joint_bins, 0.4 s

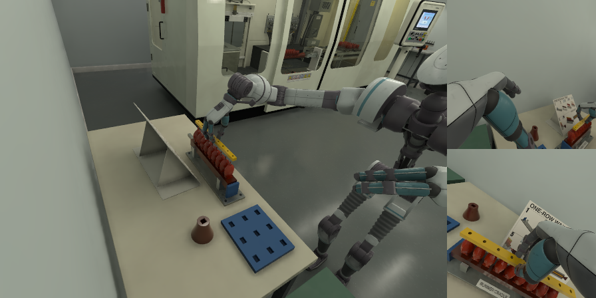R joints 61 70 -17 105 63 -78 23, 711 -524 210, 0 -1 -100, 100 -4 0, 13, tips 21 39 153, 33 73 155, 8 74 154. L joints 81 40 -19 114 78 -67 42, 711 102 455, 7 -76 -65, -89 25 -38, 119, tips 21 14 152, 30 -130 154, 6 -130 154. Torso joints 445. Base. Camera 1212 187 769, -50 -64 -58, -82 56 9

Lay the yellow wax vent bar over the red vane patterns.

123 126 129 127 124 136 133 0 128 128 128 128 128 128 128 128 128 128 128 128 128 128 128 128 255 128 128 128 128 128 128 128 128 128 128 128 128 128
